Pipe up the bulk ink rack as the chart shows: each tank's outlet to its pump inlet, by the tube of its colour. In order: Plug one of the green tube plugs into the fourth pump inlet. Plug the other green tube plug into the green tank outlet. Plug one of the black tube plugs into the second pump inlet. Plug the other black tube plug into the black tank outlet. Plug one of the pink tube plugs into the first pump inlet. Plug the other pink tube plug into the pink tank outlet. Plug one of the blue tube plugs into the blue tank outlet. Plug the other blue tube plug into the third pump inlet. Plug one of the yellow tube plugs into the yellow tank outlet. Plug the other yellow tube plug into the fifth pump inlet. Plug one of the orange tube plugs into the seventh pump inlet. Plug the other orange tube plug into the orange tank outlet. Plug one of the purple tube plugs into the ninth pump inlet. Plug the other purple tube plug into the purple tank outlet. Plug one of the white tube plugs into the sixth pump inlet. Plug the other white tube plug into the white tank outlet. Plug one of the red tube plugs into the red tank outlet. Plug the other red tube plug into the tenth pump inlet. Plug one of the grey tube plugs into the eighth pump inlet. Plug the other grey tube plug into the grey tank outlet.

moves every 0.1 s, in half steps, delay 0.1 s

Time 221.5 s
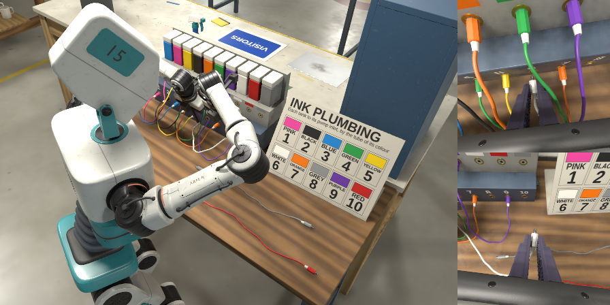C543 R511717503527593526569500428013e518661415 L480754564522593529580500440013e399677578

hold
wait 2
L502498501
L505498504
L505498507
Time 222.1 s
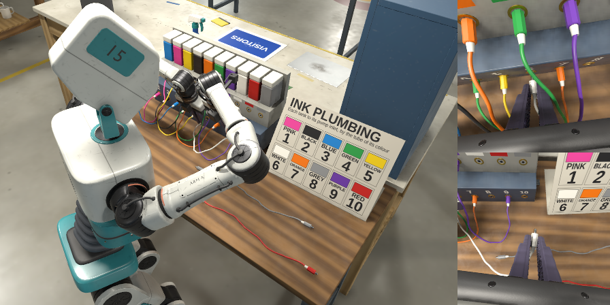C543 R511717503527593526569500428013e519661415 L481754564522593529580500440013e400677578

L505498507
L505500507501500498500
L505500507
L507500508
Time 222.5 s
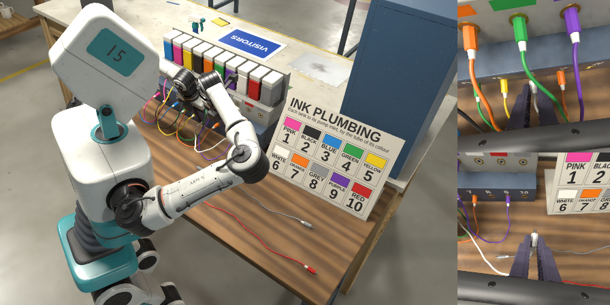C543 R511717503527593526569500428013e519661415 L482754566522593530580500440013e400677578

L509502509
L508502511
L510500511
L511500514
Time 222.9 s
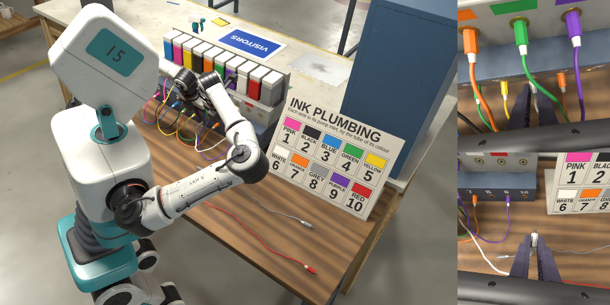C543 R511716503527593526569500428013e518661415 L483754567522593529580500440013e401677578

L513500515
L513500515
hold
hold
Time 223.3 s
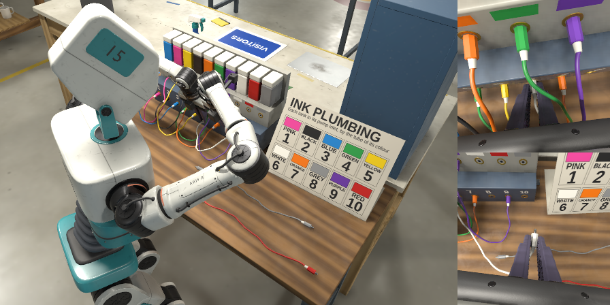C543 R511716503527593526569500428013e518661415 L483754568521593529580500440013e401677578

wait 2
L505498504
L500498500502500496515
L499498497501502498509
hold
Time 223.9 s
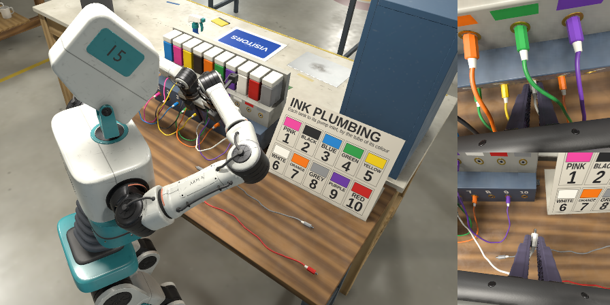C543 R511717503527593526569500428013e519661415 L483754568522593529580500440013e401677578

hold
hold
hold
hold
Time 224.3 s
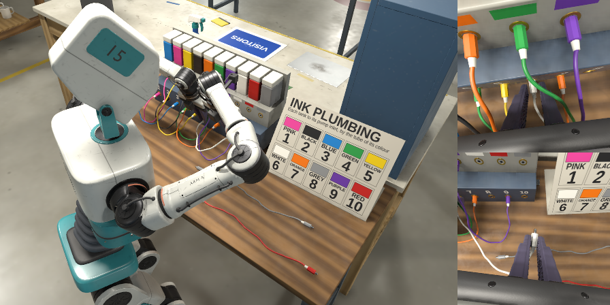C543 R511717503527593526569500428013e519661415 L483753567523593529579500439022e401677578

hold
L496494498
L491482496e492486498
L486464493
R499500502 L481450489
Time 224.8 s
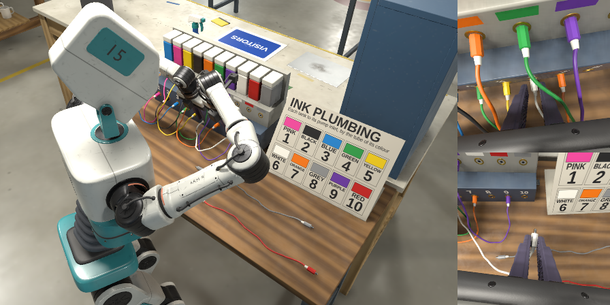C543 R511716503527593526569500428013e519661415 L482751567523593529579500439022e400676578

R497500505502498501500 L476438486500498500500
R495498511 L470432484
R494500517504498502500 L468428484500498500500
R493504528505496504500 L465428485500496500500
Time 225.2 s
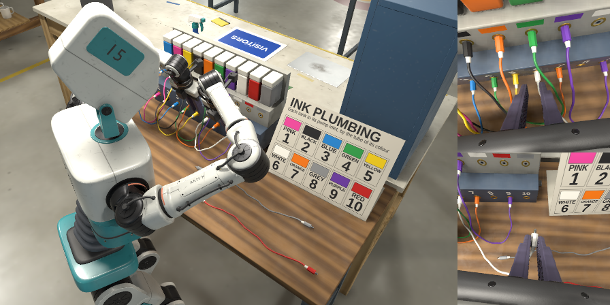C543 R511716504526593527570501429013e519661415 L476736563523593529580499440022e394672577

R492504540507494508500 L459432483501492503500e477472489
R488504552509494509500 L456438481501488503500
R485508564513494511500 L450446480499482502500
R484514575514492513500 L445456480499476502504
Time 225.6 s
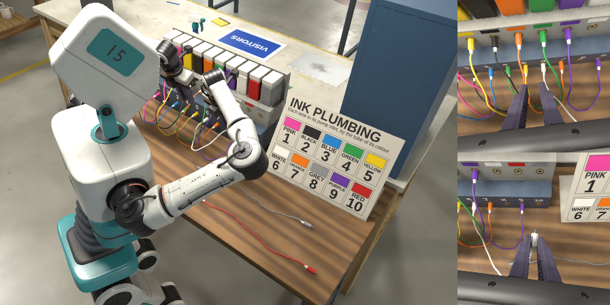C543 R508717514519592533573509432013e519664420 L467721559521593531584500446022e388667575

R486516580514492513500 L443470480500472500500
R490518582512492512500 L445482480500470500500e482482491
R493518579511494510500 L446490483499470502500
R497520576511494510500 L448496484499470502500
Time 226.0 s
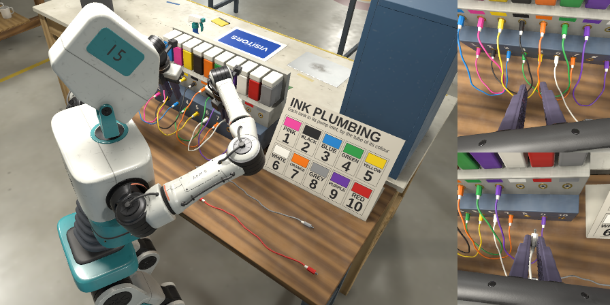C543 R505721532507591542575523438013e518670430 L454715555514593535594499465026e384663574

R502522574509494509500 L450502483499470502500
R508520571509496509500 L455506483499470502500
R512518563508498506500 L462506486499474502500
R514516555505498503500 L472504489500482500503
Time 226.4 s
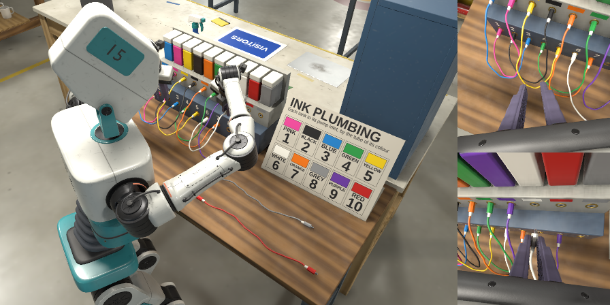C543 R506726548499588547575532442013e515677441 L444716551505593537599500487026e381662573

R515512543504500502500 L484504492500488500500
R516508532 L491502496499492502500
R515508520 L496502498499496502495
R510504511 L498502499
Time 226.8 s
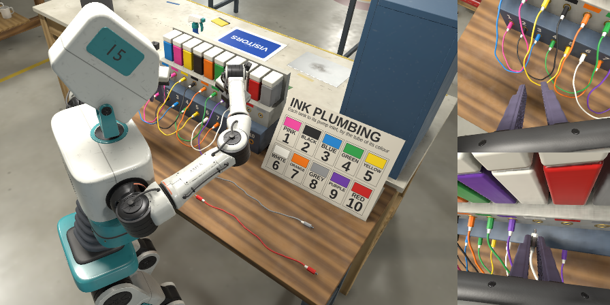C543 R509729557498587549575534443013e511681449 L440716550502593537600500495029e381661572

R504500506
hold
hold
hold
hold
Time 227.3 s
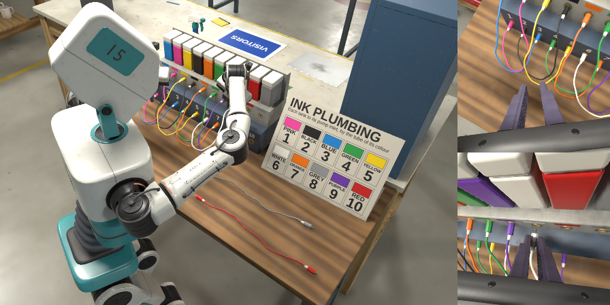C543 R510729558498587549575534443013e510682450 L440717550502593537600500496024e381661572

R502500501
R505502503
R508502506
R507502508
R505500507
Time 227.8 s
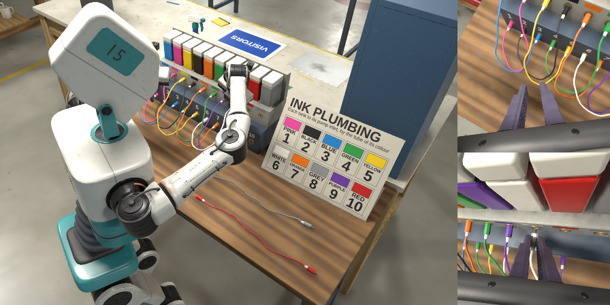C543 R512729559498587549575534443013e509682451 L440717550502593537600500496024e381661572

R505500507
R509500509500500500500
R509500509
R511500510
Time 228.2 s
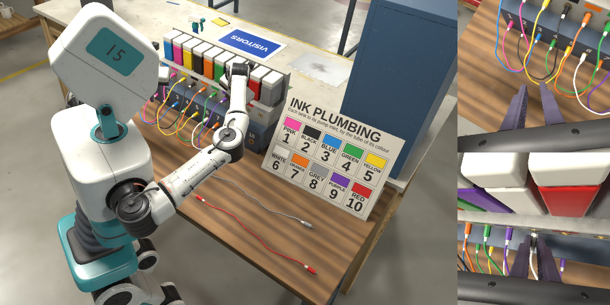C543 R512729560497587549575534443013e507683453 L440717550502593537600500495024e381661572

R512500512
R513500515
R515500516
R513500515
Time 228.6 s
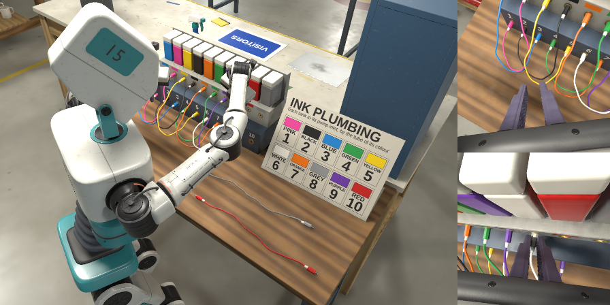C543 R513729561496588548575534443013e505683455 L440716550502593537600500495024e381661572

hold
hold
R512502512
R508502506
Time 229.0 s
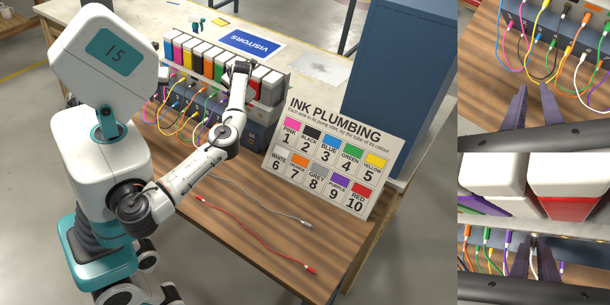C543 R513729561496588547575534443013e504683457 L440716549502593537600500495024e381661572

R503502499504502497515
R501502498503502499513
hold
hold
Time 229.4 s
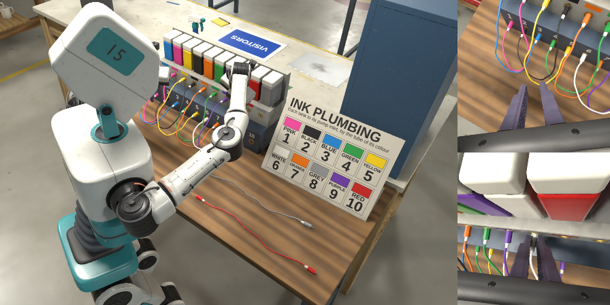C543 R513729561497587549575534443013e506683454 L440717550502593537600500496024e381661572

hold
hold
R500498500
hold
hold
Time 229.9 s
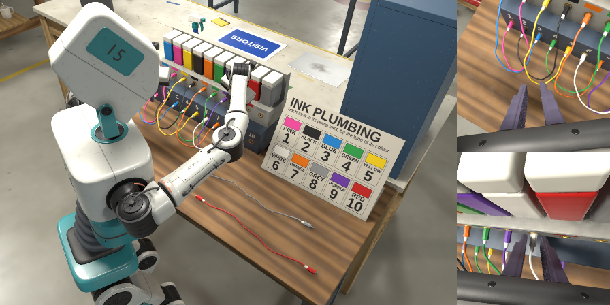C543 R513729561497587549575534443026e507683454 L440717550502593537600500495024e381661572

R500500500
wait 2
R501492494
R500482487 L501500498
R505468471501502498500 L503498495500498500500e501490494
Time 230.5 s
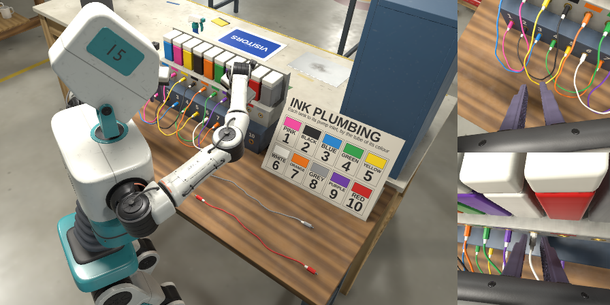C543 R514728560497587549575534443026e507683454 L440717550502593537600500495024e381661572

R510458456499504497500 L504498491500496500500
R514454438497508496500 L508498484500494500500
R517458428495512496500e530460437 L512498479500490500500
R524468423495516497500 L515500474500488500500
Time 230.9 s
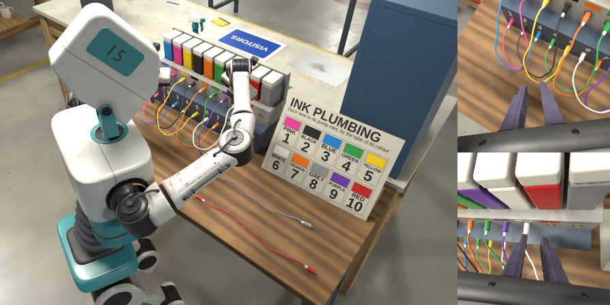C543 R516719549502588548573532439026e513677445 L441716547500593537600500499024e383658571

R527474420495516497500 L516502470500488500500
R529482416493518497500 L518502467500488500500
R528486414493520497500 L518502462500486500500
R528490414493520497500 L518502462498486499500
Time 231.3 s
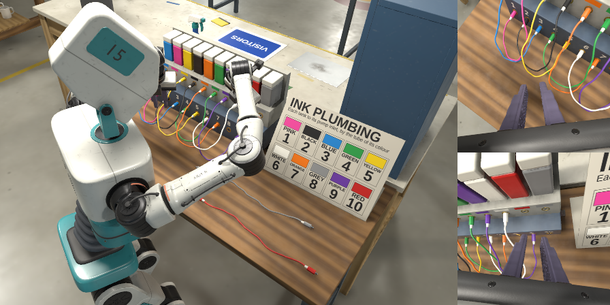C543 R522713531511589544564527429026e518670430 L445717540496593537600500509024e392652567

R530492414494520495500 L521502461498486499500e538474472
R530496414493520497500e508484433 L523504462500484500500
R530500410493522497500 L523504462500484500500
R531502411493522497500 L522506459498486499500
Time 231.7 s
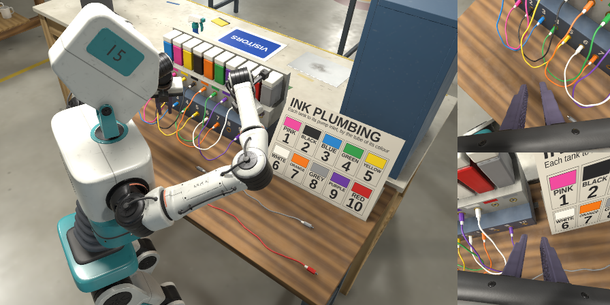C543 R528712511521590538553522418026e521667414 L450717532492593537598500521024e402646561

R531504413492522498500 L522508459499486497500
R531506413494522499500 L523508460500484500500
R533508412494524499500 L524508458500484500500
R535510413492524498500e495498445 L523510456500484500500
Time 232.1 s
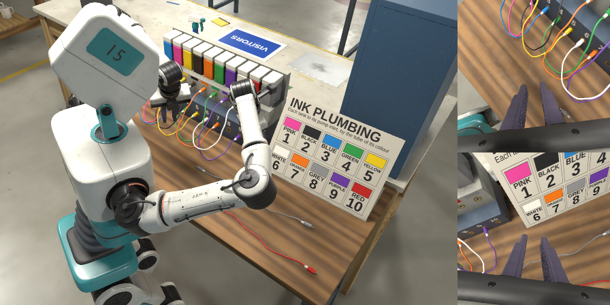C543 R535713491529591530538518409026e523667400 L455719523488593535594500533024e412643554

R535510417492524498500 L523510456498484499500
R537512418494526499500 L522510458498486499500e536492462
R538514416494526499500 L523510456500486500500
R536514415494524499500 L524510454500484500500
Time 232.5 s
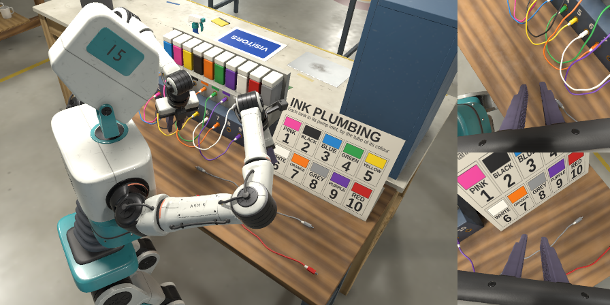C543 R544716473534592520520513403026e522668387 L460721513484593534590500544024e422641546

R534516419494524499500 L525512457498484499500
R533520421494526499500 L525516457498484499500
R534522419494528499500e489512459 L528518456501484498500
R535524417493526501500 L528518456501484498500
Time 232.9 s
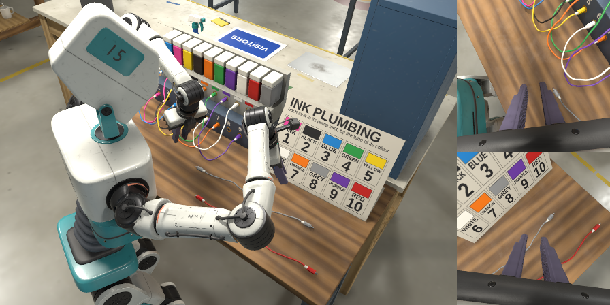C543 R551719454538592509501509400026e520672376 L466724503479593531584500555024e431641537

R534524419493526501500 L526520455500486500500e535508459
R535528422496528500500 L525524452498486499500
R535532422496528500500 L526526450498484499500
R535534422496526500500 L528526451500484500500
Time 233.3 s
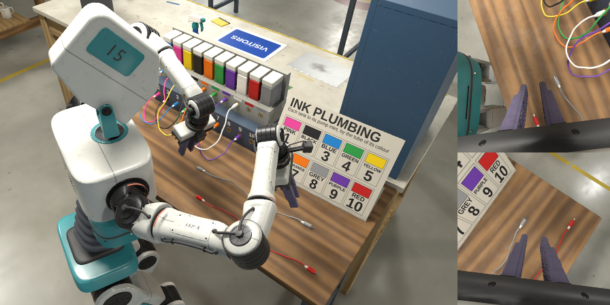C543 R559726436538593497480505402026e518676367 L472729492476593528576500565024e439644527

R536536424496526500500 L527528453500486500500
R533542427495528502500 L528534456499486497500
R529542434497526501500 L526538459499486497500
R516526461497514501500 L517524475e530538497
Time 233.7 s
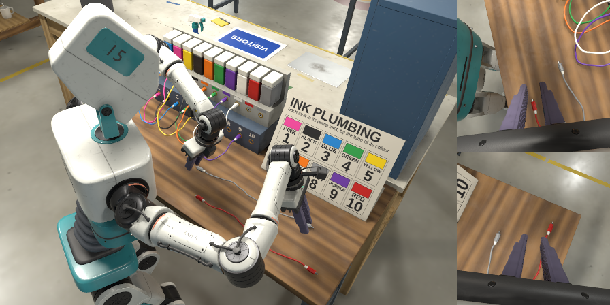C543 R567734420535593487460502408026e515682360 L478736482473593526568500573024e447649518

R504508487498504499500 Le526542524
L499500502e520540532
R499500502500500500503 L497500501500500500500e518542528
R509516482500508500500e497500496 L508514488500496500500
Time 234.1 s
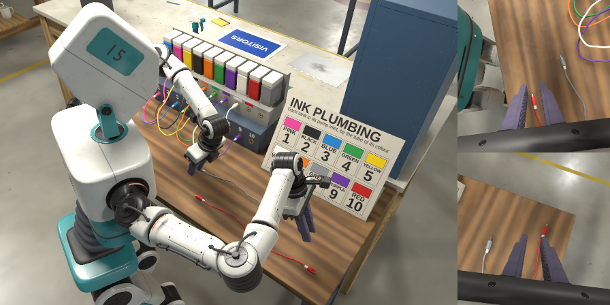C543 R568736416535593485457502410026e515683358 L479738480473593525567500574024e453658521

R521540457499518502500 L519536469500492500500e526536477
R524556449499520502500 L523550462500490500500e531550473
R519560460498518499496 L520554467500492500500e531562482
R511548477498514499500 L512548479500494500500e525562494
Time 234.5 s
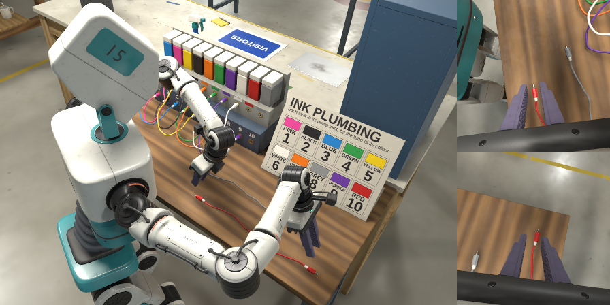C543 R572746408531593480446500416029e514685356 L483746473471593523562500578024e459667518

R504538487500508500500 L505540489e517554501
R502528492500504500505 L503530495
R499520497 L501518498
R500510500 L500510500
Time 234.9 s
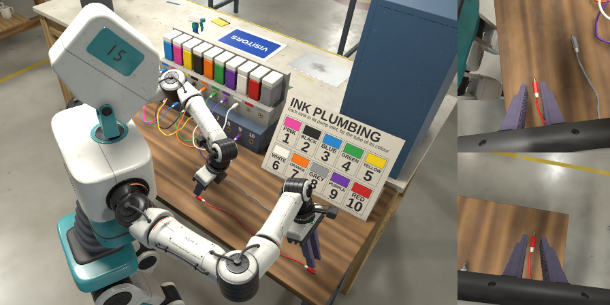C543 R573754405530593478441500419024e514688356 L484754471470593523561500580024e463678517

hold
R500500500
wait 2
R500504500 L500502500
R500510500 L502508501500498500500
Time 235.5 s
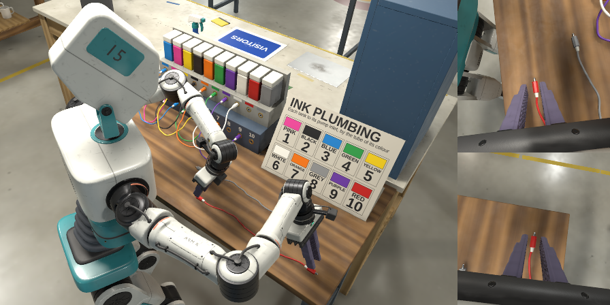C543 R573754405530593478441500419024e514688356 L484755471470593523561500579024e463679517

R497520501 L501518503
R495530502500502500500 L499530502
R496536503 L499534502
R496534503500502500500 L501532503
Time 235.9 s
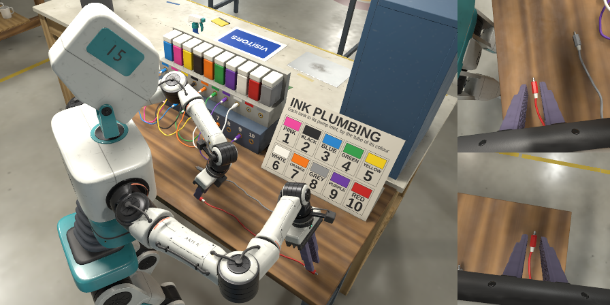C543 R573759405530593478441500420024e514689356 L484759472470593522560500580024e463681517

R497524501 L501526503
R498516499 L502516501
L500508500
R500502500
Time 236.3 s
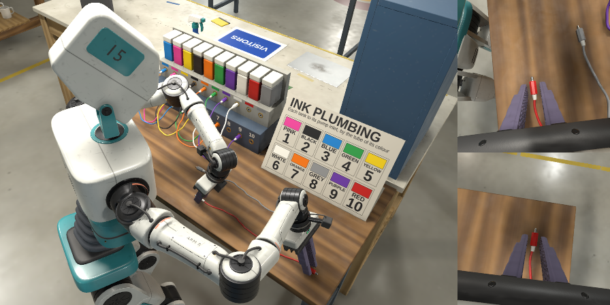C543 R572765406530593477440500420024e515691357 L484764472470593522560500580024e464684517

hold
hold
R500500500500500500476 L502500501500500500476
hold
L500500500
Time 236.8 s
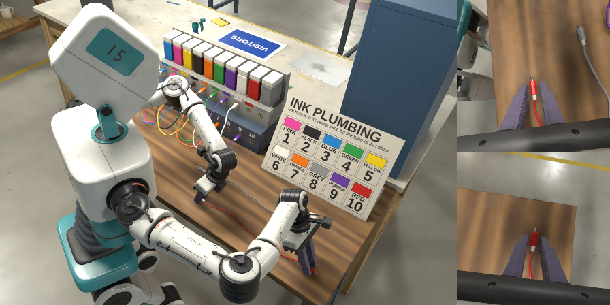C543 R572765406530593477440500420024e515691357 L484765472470593522560500580024e464684517

hold
hold
hold
hold
hold
